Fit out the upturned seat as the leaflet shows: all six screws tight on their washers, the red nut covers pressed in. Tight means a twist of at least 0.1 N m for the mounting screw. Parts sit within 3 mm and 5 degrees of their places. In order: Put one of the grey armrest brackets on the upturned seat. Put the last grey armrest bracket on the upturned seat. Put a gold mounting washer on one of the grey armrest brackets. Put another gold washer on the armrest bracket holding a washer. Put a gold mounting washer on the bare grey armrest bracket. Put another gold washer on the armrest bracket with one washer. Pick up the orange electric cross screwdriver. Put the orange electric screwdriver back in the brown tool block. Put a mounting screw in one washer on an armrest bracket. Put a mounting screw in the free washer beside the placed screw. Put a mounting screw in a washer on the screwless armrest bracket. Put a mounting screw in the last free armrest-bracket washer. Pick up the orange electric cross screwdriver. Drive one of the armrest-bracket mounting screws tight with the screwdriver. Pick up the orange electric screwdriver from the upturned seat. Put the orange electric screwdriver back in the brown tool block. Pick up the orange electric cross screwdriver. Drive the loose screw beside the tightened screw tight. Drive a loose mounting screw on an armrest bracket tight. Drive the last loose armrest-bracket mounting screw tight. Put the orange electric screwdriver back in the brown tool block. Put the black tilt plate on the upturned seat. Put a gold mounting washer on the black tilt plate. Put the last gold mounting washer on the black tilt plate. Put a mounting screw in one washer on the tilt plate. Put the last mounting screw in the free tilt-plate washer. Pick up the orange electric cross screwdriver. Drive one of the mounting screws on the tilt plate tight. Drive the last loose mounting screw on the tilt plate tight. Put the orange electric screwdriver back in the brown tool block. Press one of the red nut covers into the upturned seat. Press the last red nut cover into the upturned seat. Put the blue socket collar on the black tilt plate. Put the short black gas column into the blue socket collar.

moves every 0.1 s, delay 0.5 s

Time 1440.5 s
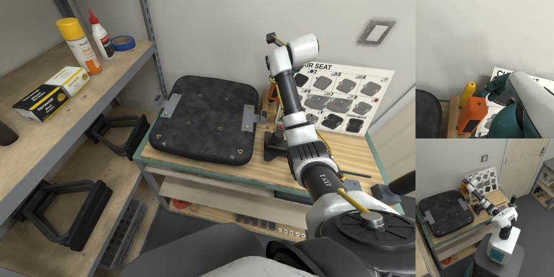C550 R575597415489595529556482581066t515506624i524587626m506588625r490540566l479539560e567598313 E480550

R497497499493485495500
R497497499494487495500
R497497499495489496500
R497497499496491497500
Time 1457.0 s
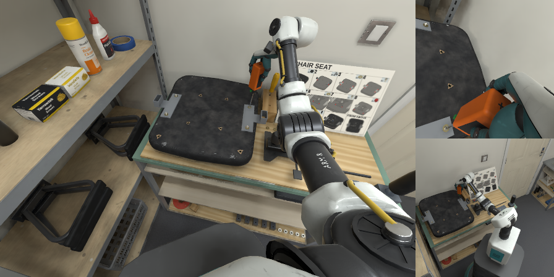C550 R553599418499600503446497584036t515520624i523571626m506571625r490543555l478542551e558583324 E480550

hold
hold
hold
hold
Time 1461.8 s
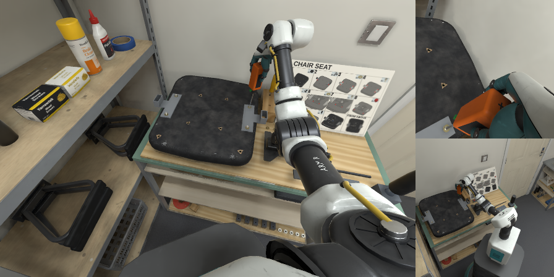C550 R553600418499600503461497592036t515520624i523571626m506571625r490543555l478542551e557586323 E480550

hold
hold
hold
hold
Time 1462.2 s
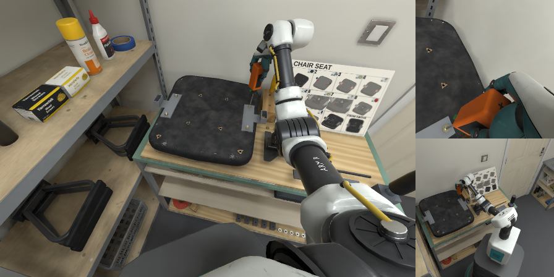C550 R553600418499600503461497592036t515520624i523571626m506571625r490543555l478542551e557586323 E480550

hold
hold
hold
hold
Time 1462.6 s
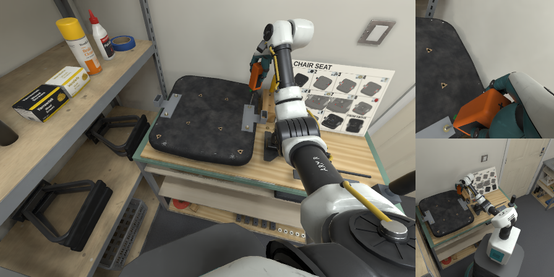C550 R553600418499600503461497592036t515520624i523571626m506571625r490543555l478542551e557586323 E480550

hold
hold
hold
hold
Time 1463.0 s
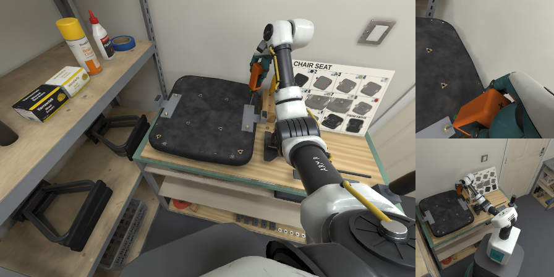C550 R553600418499600503461497592036t515520624i523571626m506571625r490543555l478542551e557586323 E480550

hold
hold
hold
hold
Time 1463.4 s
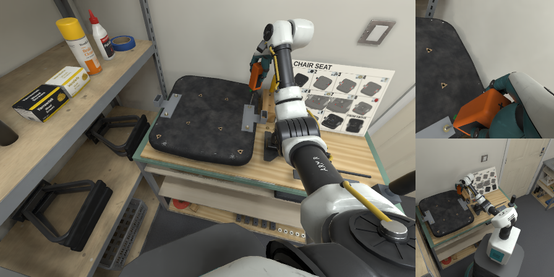C550 R553600418499600503461497592036t515520624i523571626m506571625r490543555l478542551e557586323 E480550

hold
hold
hold
hold
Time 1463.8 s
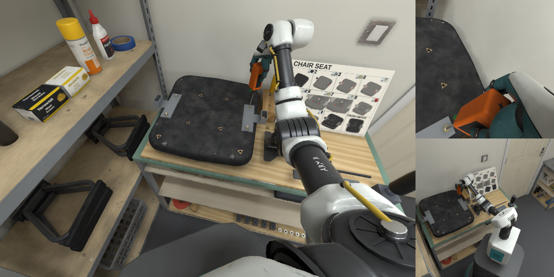C550 R553600418499600503461497592036t515520624i523571626m506571625r490543555l478542551e557586323 E480550

hold
hold
hold
hold
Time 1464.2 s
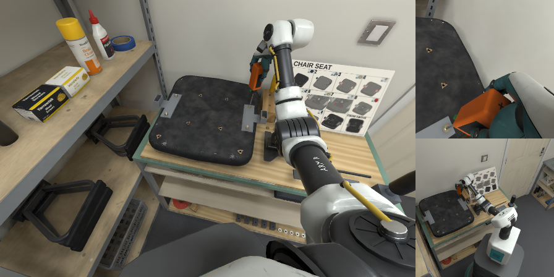C550 R553600418499600503461497592036t515520624i523571626m506571625r490543555l478542551e557586323 E480550

hold
hold
hold
hold
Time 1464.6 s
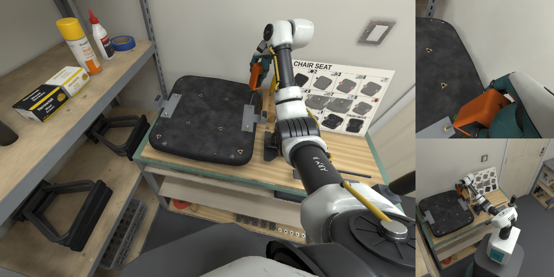C550 R553600418499600503461497592036t515520624i523571626m506571625r490543555l478542551e557586323 E480550

R500498499500501500500
R500498499500503500500
R499498498500506500500t504535489i498481495m500483494
R499498498500507499500
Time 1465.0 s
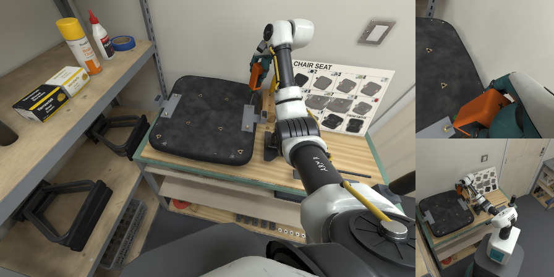C550 R553600418499600503461497592036t515520624i523571626m506571625r490543555l478542551e557586323 E480550

R499498498500508499500
R499498498500508500500
R500498498501507500500
R500498498500506500500
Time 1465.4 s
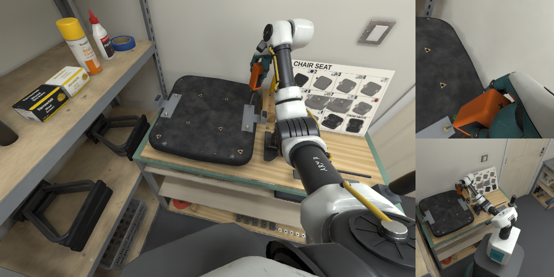C550 R553600418499600503464497593036t514520624i523571626m506571625r490543555l478542551e557586323 E480550

R500498498500504500500
R499497499500500500500
Rt507535488
hold
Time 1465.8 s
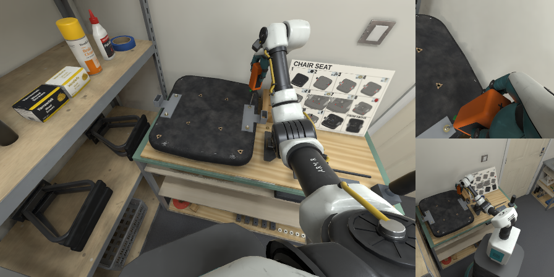C550 R553599418499600503474497596035t513520624i524570626m506571625r490543555l478542551e555588322 E480550

R500497498
hold
hold
hold
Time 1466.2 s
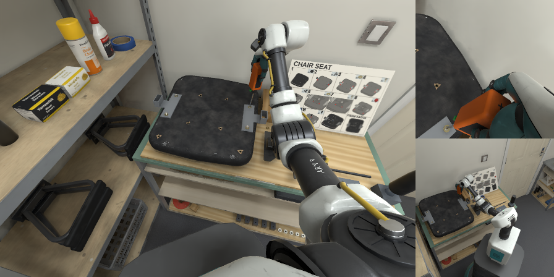C550 R553599418499600503476497597035t513519624i524570626m507571625r490543555l478542551e555588322 E480550

hold
hold
Rt508535488
hold
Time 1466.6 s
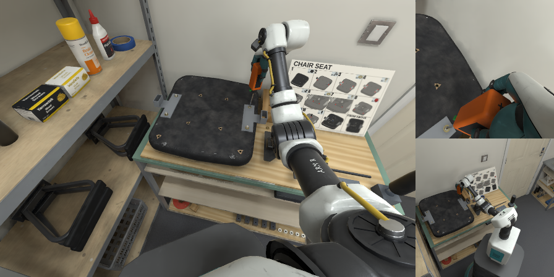C550 R553599418499600503476497597036t514519624i524570626m507571626r490543555l478542551e555588322 E480550

hold
hold
hold
hold
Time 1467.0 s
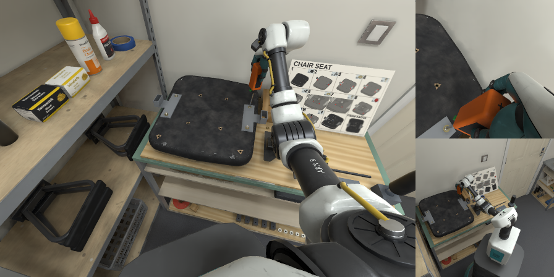C550 R553599417499600503476497597036t514519624i524570626m507571626r490543555l478542551e555588322 E480550

hold
hold
hold
hold
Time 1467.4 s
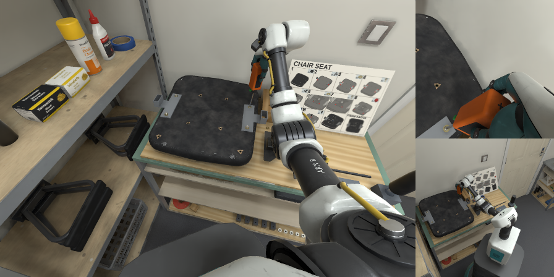C550 R553599418499600503476497597036t515520624i524570626m507571626r490543555l478542551e555588322 E480550

hold
hold
hold
hold
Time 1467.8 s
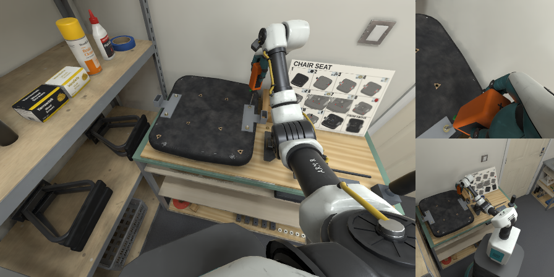C550 R553599418499600503476497597036t515520624i524570626m507571626r490543555l478542551e555588322 E480550

hold
hold
hold
hold
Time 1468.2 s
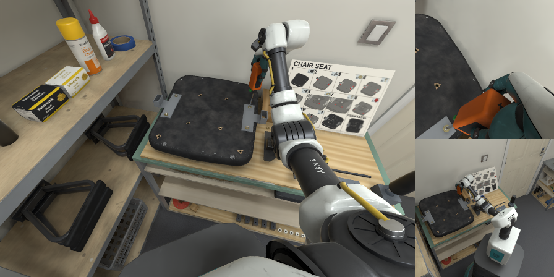C550 R553599418499600503476497597036t515520624i524570626m507571626r490543555l478542551e555588322 E480550

hold
hold
hold
hold
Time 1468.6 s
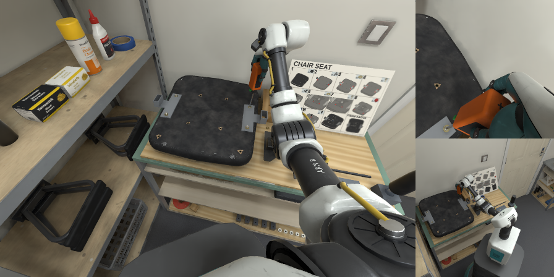C550 R553599418499600503476497597036t515520624i524570626m507571626r490543555l478542551e555588322 E480550

hold
Rt501535488i498481494m499485494
hold
hold
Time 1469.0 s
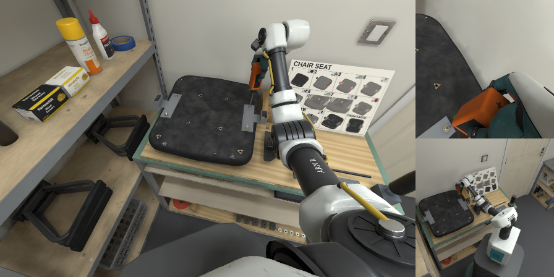C550 R553599418499600503476497597035t519519624i523571626m506570625r490543555l478542551e555588322 E480550

Rt500535488
hold
hold
hold
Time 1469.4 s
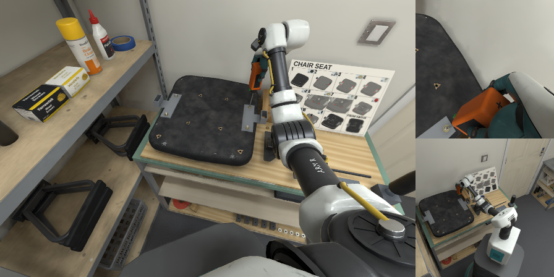C550 R553599418499600503476497597035t519519624i523571626m506570625r490543555l478542551e555588322 E480550

Rt500535488
hold
hold
hold
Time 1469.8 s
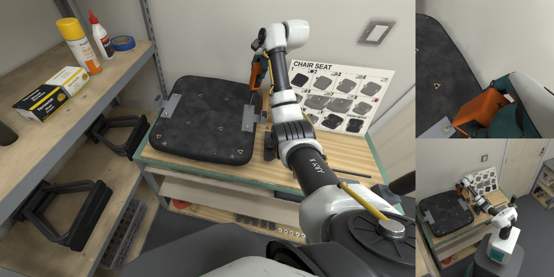C550 R553599418499600503476497597035t518519624i523571626m505570625r490543555l478542551e555588322 E480550

hold
hold
Rt500535488m500484494
hold
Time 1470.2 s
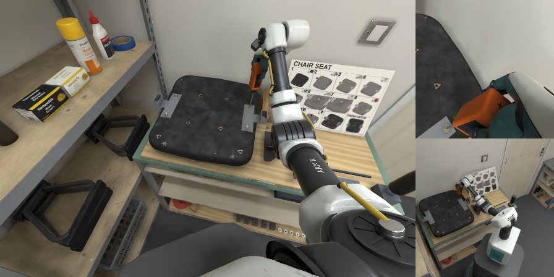C550 R553599418499600503476497597035t517519624i523570626m505570625r490543555l478542551e555588322 E480550

hold
R499498498500503500500
R500498498500505500500
R499498498500504500500
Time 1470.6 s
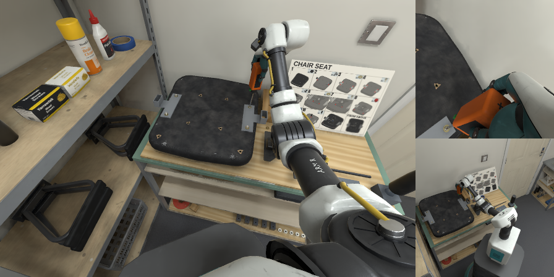C550 R553599418499600503476497597035t516520624i523570626m505570625r490543555l478542551e555588322 E480550

hold
hold
hold
hold
